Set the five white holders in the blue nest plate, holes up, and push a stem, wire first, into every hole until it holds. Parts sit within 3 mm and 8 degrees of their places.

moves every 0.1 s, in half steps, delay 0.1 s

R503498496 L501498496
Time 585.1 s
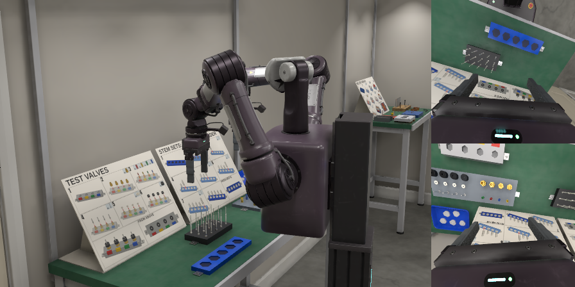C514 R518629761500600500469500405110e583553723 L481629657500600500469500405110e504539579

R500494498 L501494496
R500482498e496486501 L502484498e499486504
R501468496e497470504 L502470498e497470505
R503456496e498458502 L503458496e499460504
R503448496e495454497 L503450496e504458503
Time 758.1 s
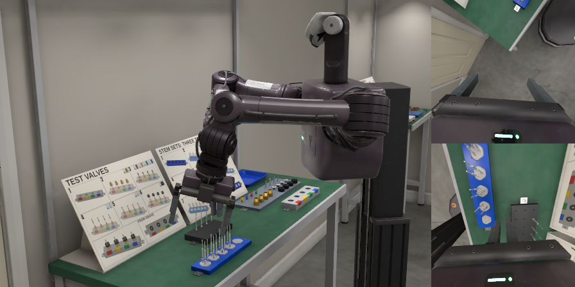C514 R494662660500600500414499551012e504564726 L486625542476596512597525499110e577556523

R454500558500532500500
R454500558500530500500
R456508558500530500500
R458518555500530500500
R474530536500518500500
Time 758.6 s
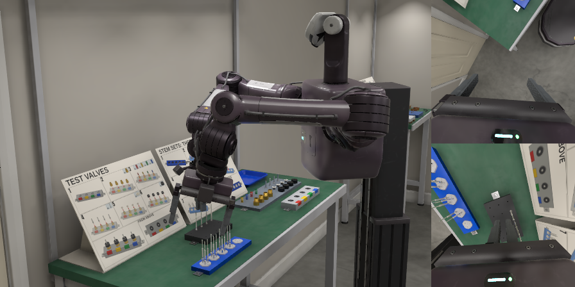C514 R481663676500600500433500574012e508566738 L486625542476596512597525499110e577556523

R491538514
R500534502500500502500e494514491
R502522500e494508489
R502510500e496504491
hold
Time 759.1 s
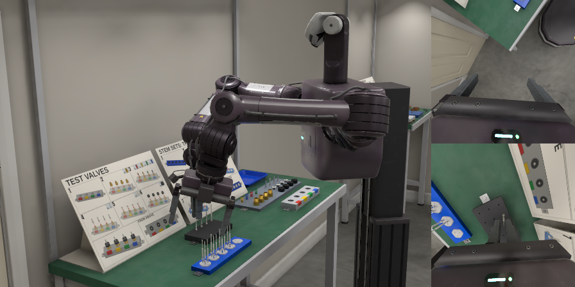C514 R478672679500600500437500577012e508570739 L486625542476596512597525499110e577556523

hold
R502498502500500500488
hold
hold
hold
hold
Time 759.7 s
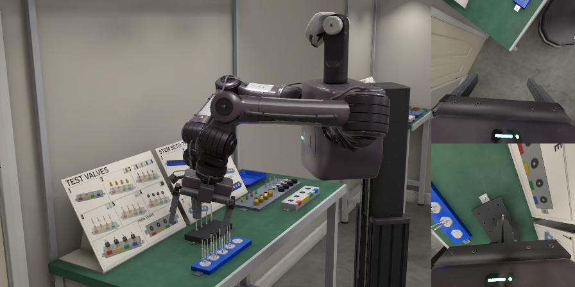C514 R478672679500600501437499577001e508570739 L486625542476596512597524499110e577557523

hold
R504484501
R506466499
R523456488
R540458473
R552474464
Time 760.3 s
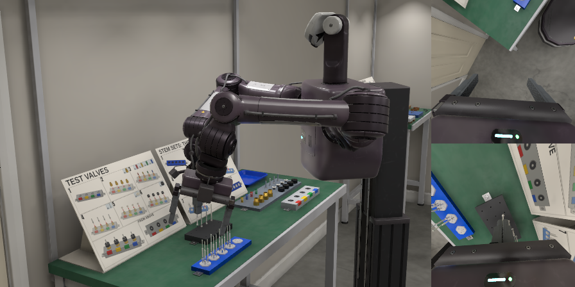C514 R480666678500600500437500577001e509567739 L486625542476596512597524499110e577557523

R560488455
R564496454
R564498454e486486458
R563500451e486476450
R559500449e484488446
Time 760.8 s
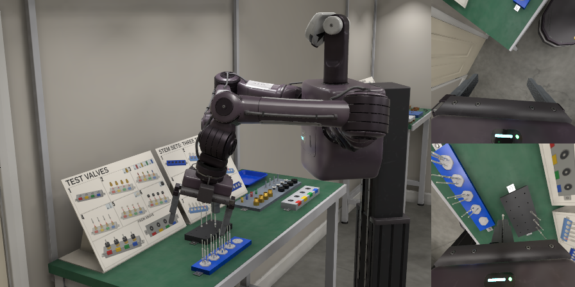C514 R496662665500600500437499577001e506565733 L486626542476596512597524499110e577557523

R551500441
R539504438
R524516454
R511526474
R506522491
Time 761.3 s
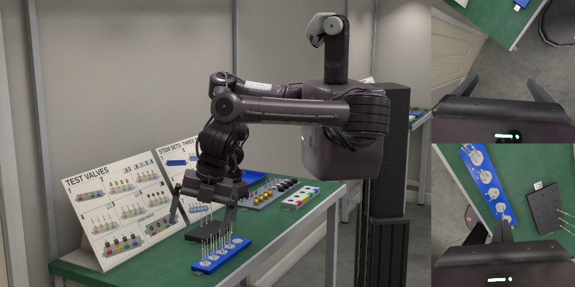C514 R508664650500600501437499577001e502565717 L486625542476596512597525499110e577557523

R504514501
R501506504
hold
hold
hold
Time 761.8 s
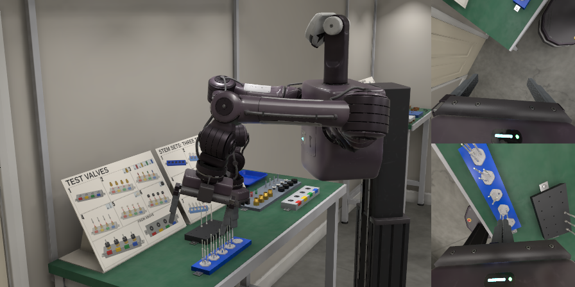C514 R508668648500600500437500577001e501568715 L486625542476596512597525499110e577557523

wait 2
R502502502
R500504502
R500504502
R502504502
R504504503
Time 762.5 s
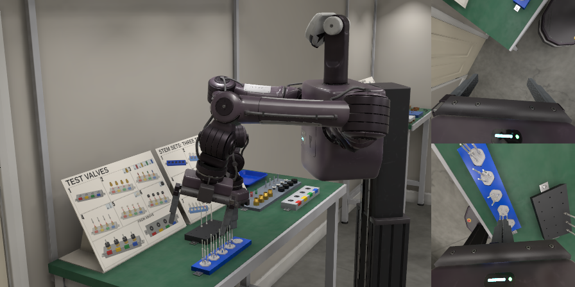C514 R508668648500600500437500577001e501568715 L486625542476596512597524499110e577557523

R502504502
hold
hold
hold
R502506502
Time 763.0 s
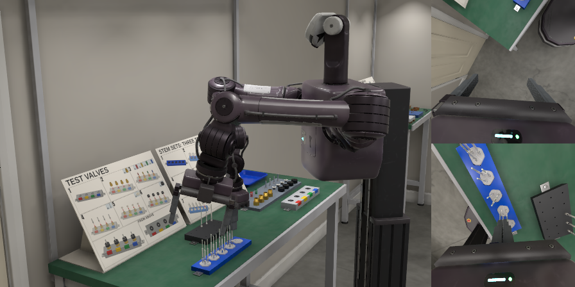C514 R508670648500600500437500577001e501569715 L486625542476596512597524499110e577557523

R502512502
R502512502
R502514502
hold
hold
R500506502500500500510
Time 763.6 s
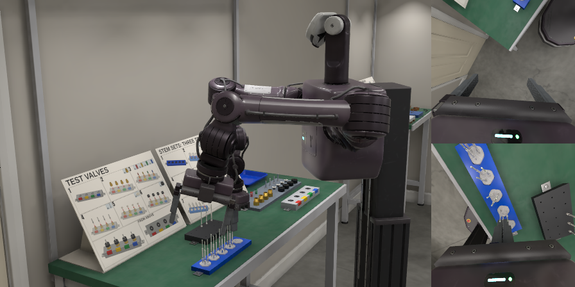C514 R508671648500600500437499577001e501569714 L486625542476596512597525499110e576557523

R502500502500500500511
R502498502
hold
hold
hold
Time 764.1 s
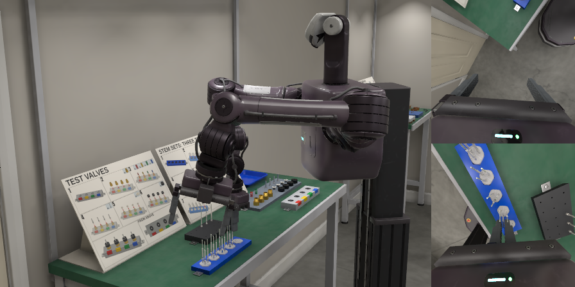C514 R508670648500600501437499577012e501569714 L486626542476596512597524499110e577557523

hold
R502496502
R502482502
R499466504498498500500
R488462520498488500500
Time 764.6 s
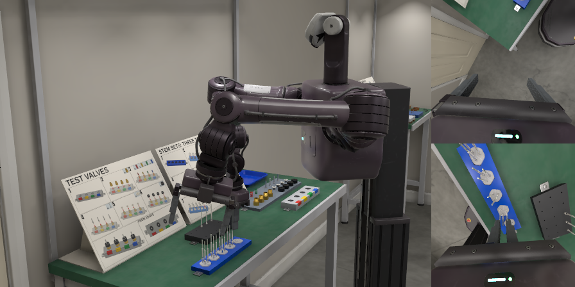C514 R508668648500600500437500577012e501568715 L486625542476596512597524499110e577557523

R475468542500474500500
R461480560500470500500
R453494572500470500500e519480557
R450500576500468500500
R450498576500468500500
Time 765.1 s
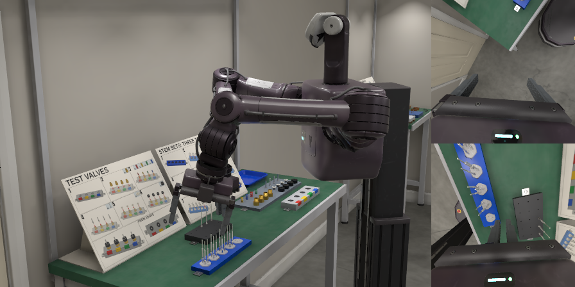C514 R498662663500600500419500559012e505562728 L486625542476596512597525499110e577557523

R450498576500468500500
R450500576500468500500
R453508572502470502500
R458516565502472502500
R473530542500482500500
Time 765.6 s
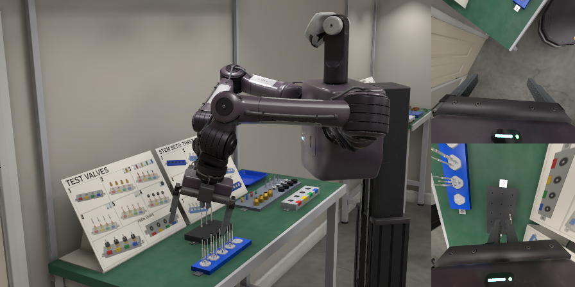C514 R485663681500600500406500535012e512561742 L486625542476596512597525499110e577557523

R491540516
R499534504
R502522500
hold
hold
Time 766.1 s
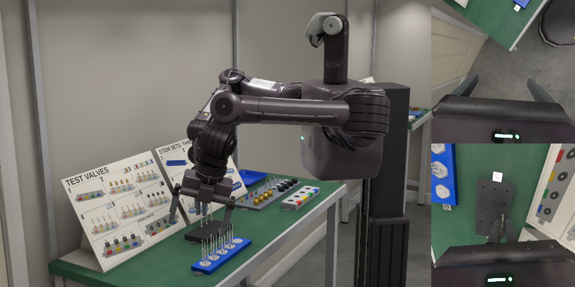C514 R482671686500600500404500528012e512565743 L486625542476596512597524499110e577557523

hold
R502500500500500500488
hold
hold
R502498502
Re497494493
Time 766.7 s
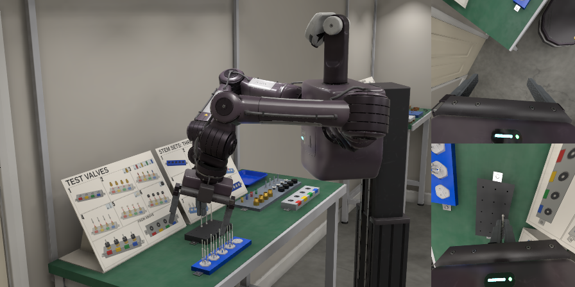C514 R482672686500600500404500528005e512565743 L486625542476596512597525499110e577557523

hold
hold
hold
R502484502
R504466499
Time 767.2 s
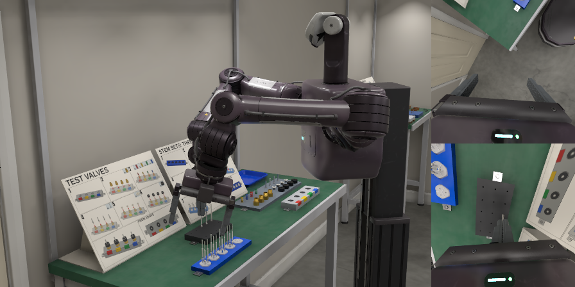C514 R482672686500600500404500528001e512564743 L486625542476596512597524499110e577557523

R519458486
R535458470
R547472459
R553488450
R555498448
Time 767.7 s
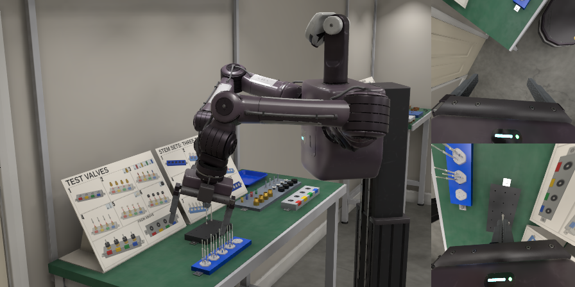C514 R488662680500600500404500528001e512560742 L486625542476596512597525499110e577557523

R555500448
R557500448
R557498448e481496451
R557500450
R555504452
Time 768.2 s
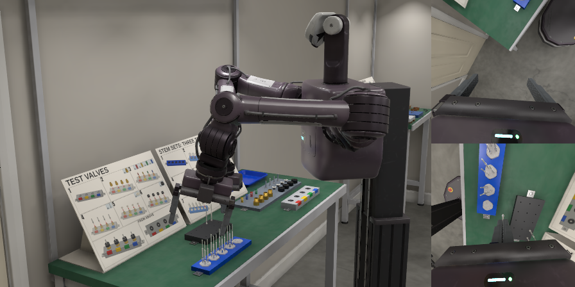C514 R502662666500600501404500528001e507560731 L486625542476596512597524499110e577557523

R540516465
R522526482
R509524496
R504514501
R502506502
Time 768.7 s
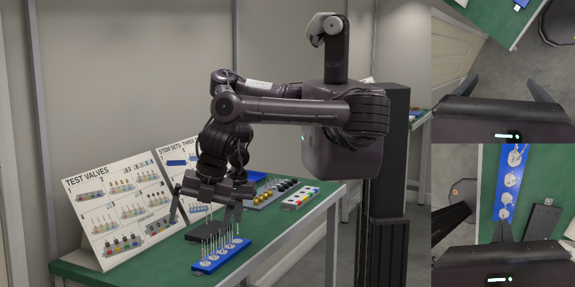C514 R512667656500600500404500528001e503563721 L486625542476596512597524499110e577556523

hold
hold
hold
hold
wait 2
R502500500
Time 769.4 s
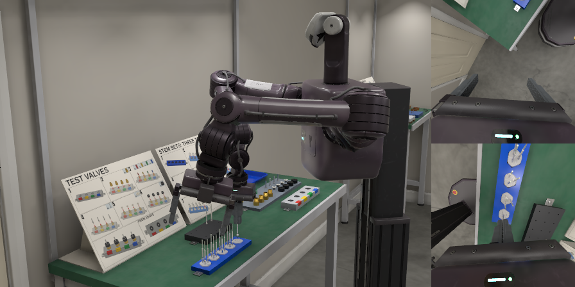C514 R512668657500600500404500528001e503564721 L486625542476596512597525499110e577557523

R500504498
R500506498
R502504500
R502504502
R502504502500500502500
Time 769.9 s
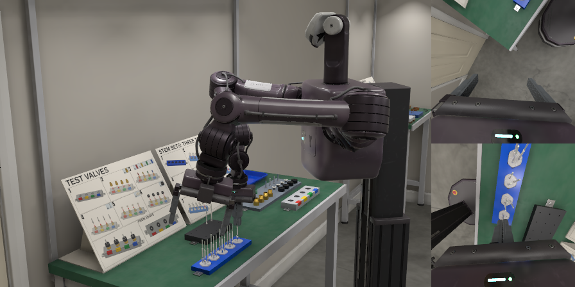C514 R512669656500600500404500528001e503564720 L486625542476596512597524499110e577557523

hold
hold
hold
R502506502
R502512502
R502512502
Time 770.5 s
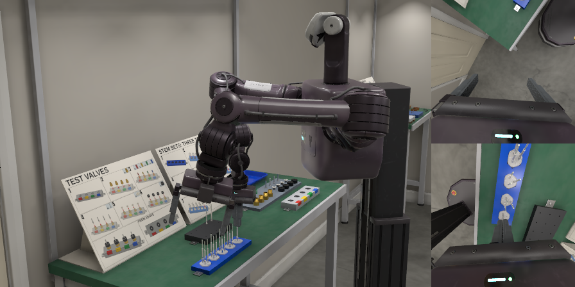C514 R512670656499600500404499528001e503565720 L486625542476596512597525499110e577557523

R502512502
R502512502
hold
hold
R502504502500500500510
R502500502500500500511
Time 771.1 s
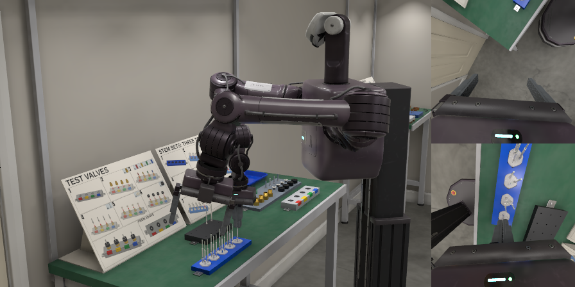C514 R512671656499600500404499528001e502566720 L486625542476596512597525499110e576556523

R502498502
hold
hold
R502496502
R502482502
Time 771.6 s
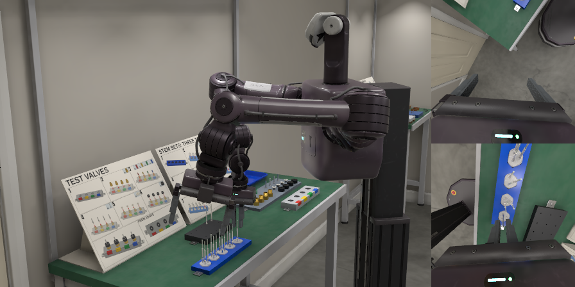C514 R512670656499600500404499528012e502566720 L486625542476596512597525499110e577557523

R499466504
R488462520
R476466540
R464480558
R455494571e525486566
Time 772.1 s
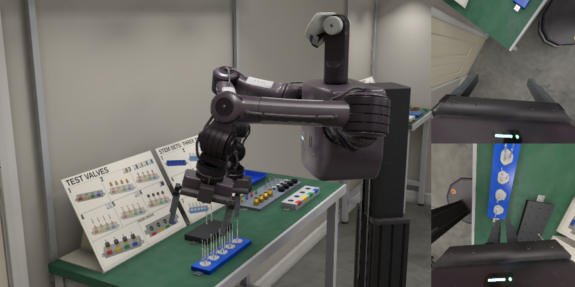C514 R508662662499600500404499528012e505561726 L486625542476596512597525499110e577557523

R450500576
R448500573
R450498574
R452500574
R453508570500500500500
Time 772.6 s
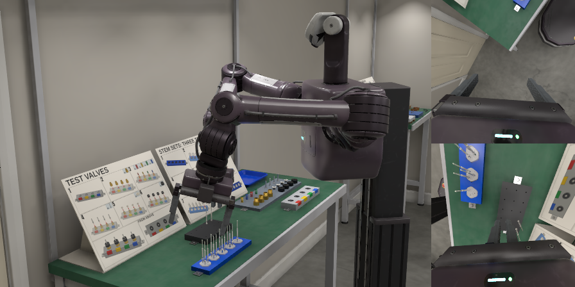C514 R494662682500600500404500528012e513559744 L486625542476596512597524499110e577557523

R458516565
R473530542
R491540516
R502534502e491526496
R502522500e493526496
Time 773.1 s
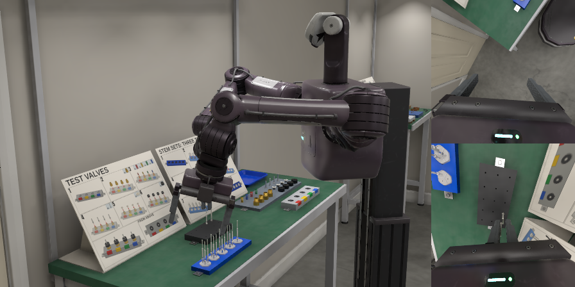C514 R486669693500600500404500527012e517563751 L486625542476596512597525499110e577557523

R502510500
hold
hold
R502500502500500500488
hold
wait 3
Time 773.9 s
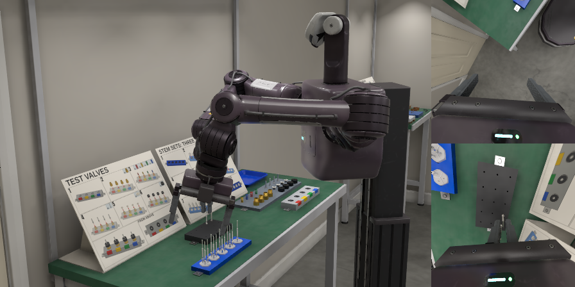C514 R486672693500600500404500527012e516567751 L486625542476596512597524499110e577557523

hold
hold
hold
R502482500
R505464497
R516456483
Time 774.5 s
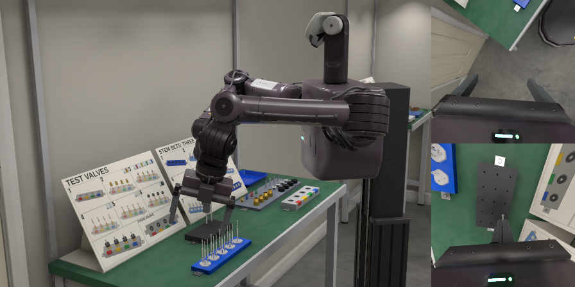C514 R486671693500600500404500527001e517566751 L486625542476596512597524499110e577557523

R529460467
R537472450
R544490444
R547498440
R545498440
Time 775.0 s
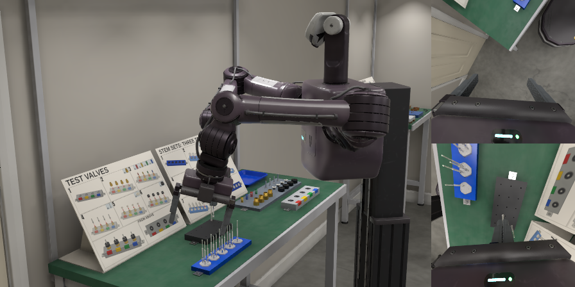C514 R494662683500600500404500527001e514563747 L486625542476596512597525499110e577557523

R546498442
R546500442e473498442
R546502442
R542504445
R532516462
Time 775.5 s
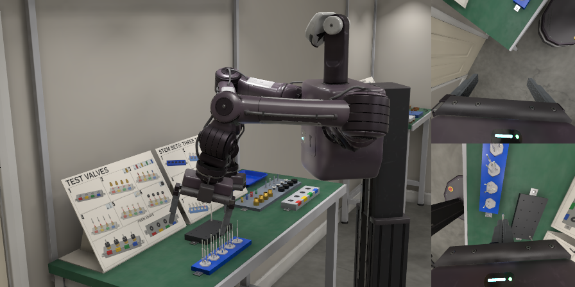C514 R506662665500600501404499527001e507562732 L486625542476596512597525499110e577556523

R518526479
R507524493
R502516500
R502508502
hold
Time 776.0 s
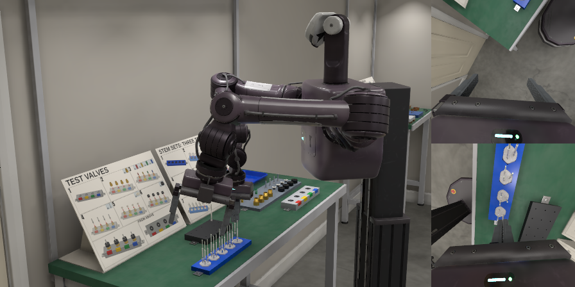C514 R510668659500600500404500528001e504566725 L486625542476596512597524499110e577556523

hold
hold
R502498502
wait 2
R502502502
R502504502
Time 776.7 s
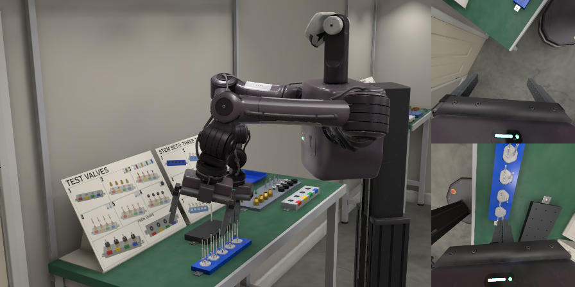C514 R510668659500600500404500527001e504566725 L486625542476596512597525499110e577556523

R502504502
R502504502
R502504502
R502504502
hold
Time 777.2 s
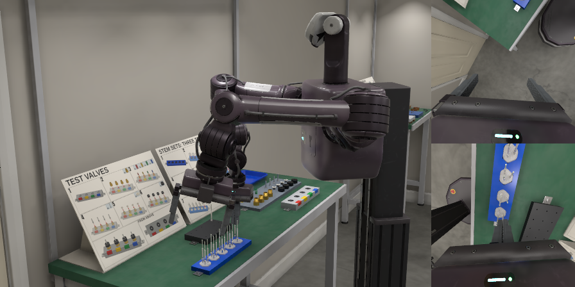C514 R510669659500600500404500527001e503567725 L486625542476596512597524499110e577556523

hold
hold
R502506502
R502512502
R502512502
R502514502
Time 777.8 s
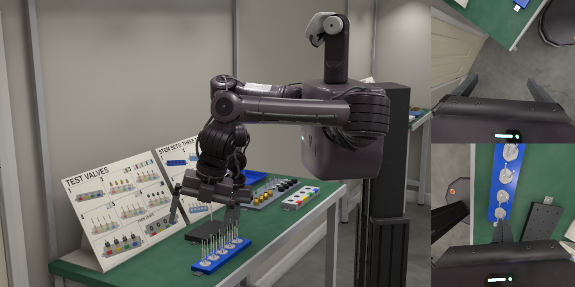C514 R510670659500600500404500527001e503568725 L486625542476596512597525499110e577556523

hold
hold
R502506502500500500510
R502500502500500500511
hold
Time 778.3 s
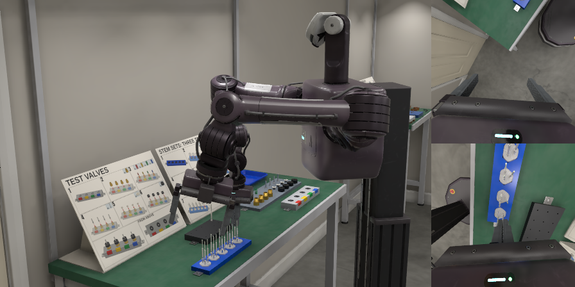C514 R510671659500600500404500527001e503568725 L486626542476596512597524499110e576556523

R502498502
hold
R504494503
R504482503
R499468504500502500500
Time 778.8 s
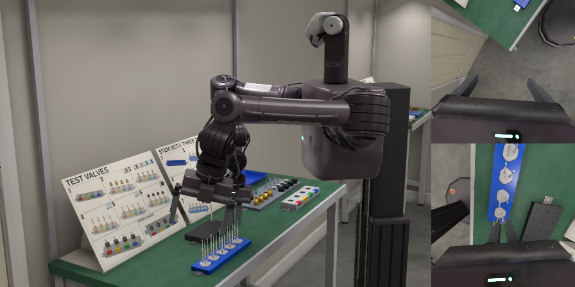C514 R510670659500600500404500527012e503568725 L486625542476596512597525499110e577556523

R491462523500514500500
R483464544500526500500
R471478563500530500500e526486562
R467494575500530500500e531494569
R464500578500532500500e535502570
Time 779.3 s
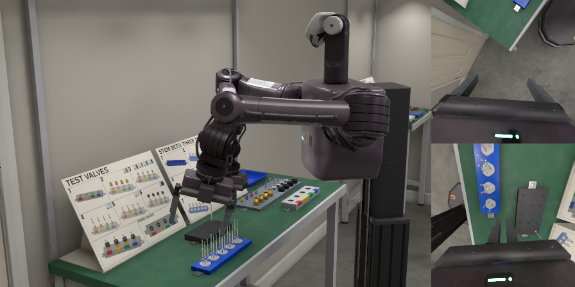C514 R505662670500600500411500545012e508563735 L486625542476596512597525499110e577556523

R463500580500532500500e538506565
R462500578500532500500e539506561
R464502578500530500500
R466506577500530500500
R469516571500530500500
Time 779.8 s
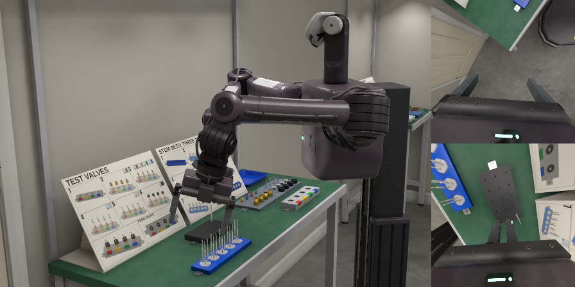C514 R494663692500600500429500570012e519565754 L486625542476596512597525499110e577556523

R481530545502518500500
R493540517
R500534502500500502500
R502522500
R502510500
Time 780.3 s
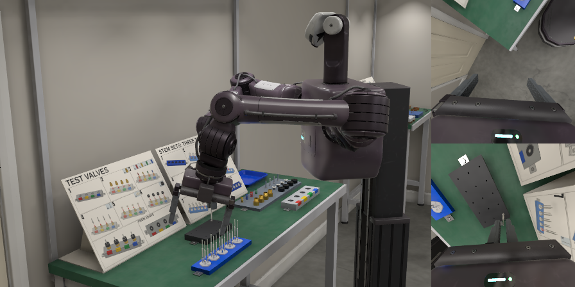C514 R490671700500600500437500578012e523569758 L486625542476596512597524499110e577556523

hold
hold
R502498500500500500488
hold
hold
hold
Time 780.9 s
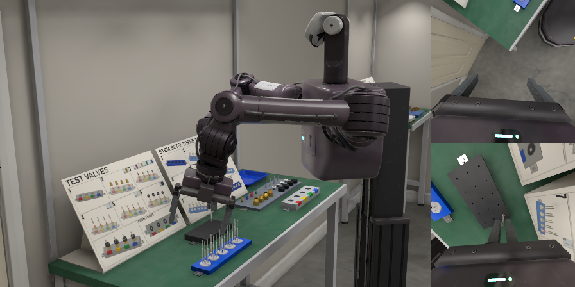C514 R491672700500600500437500578005e522570758 L486625542476596512597524499110e577556523

hold
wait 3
R504500499
hold
hold
R504484499
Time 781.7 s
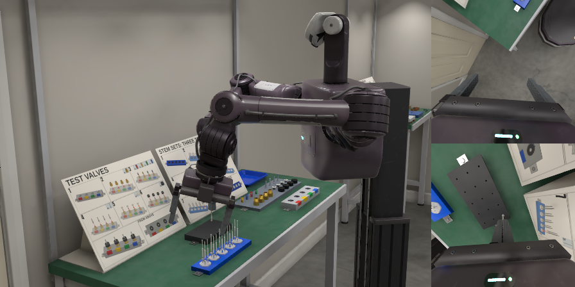C514 R491672700499600500437499578001e522570758 L486625542476596512597524499110e577556523

R505466497
R514456480e497478493
R528458461e487476483
R538472442
R543488429
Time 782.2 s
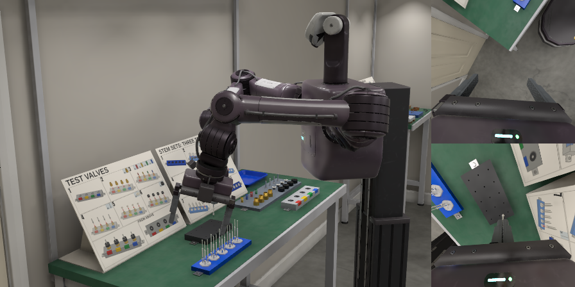C514 R493665697499600500437500578001e522566757 L486625542476596512597525499110e577557523

R546498426
R546500426
R546500426
R548500426e461496429
R547500428
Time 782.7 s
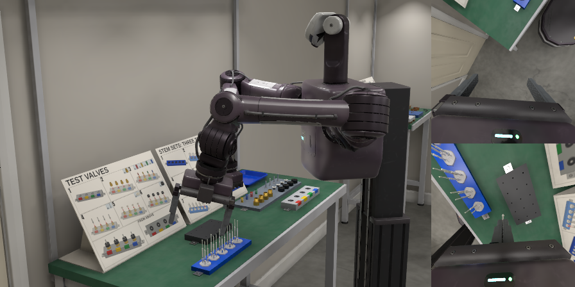C514 R506662674500600500437500578001e511566742 L486625542476596512597524499110e577556523

R542504435
R530516455
R517526477
R507522493
R502514500
